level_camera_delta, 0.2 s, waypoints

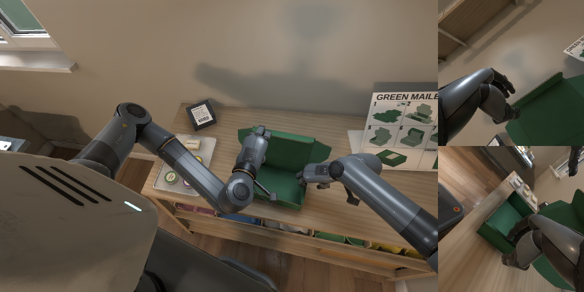R 215 782 338, 9 99 11, -94 5 34, 33, tips 17 21 123, 26 71 125, 6 71 124, -13 41 67. L 52 593 404, 25 70 67, -26 71 -65, 34, tips 17 -22 123, 26 -72 124, 6 -72 124, -13 -40 67. Base. Camera 1649, -12 82 56, 99 15 0

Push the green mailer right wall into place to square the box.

R503509498499500499503t500500500i500502500m500503502r500500499 L501501501500500500500t500500500i500499500m500500500r500500499 B500500500
